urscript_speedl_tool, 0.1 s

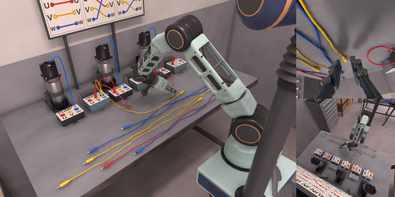R 103 664 1041, 57 67 49, -65 -1 76, 25. Base. Camera 715, -2 56 83, 100 4 0

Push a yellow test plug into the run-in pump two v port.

speedl(in_tool([-0.036, -0.009, 0.073, -0.07, 0.00, -0.07]), a=5)
rq_move(209)
set_base([0.000, 0.000, 0.00])
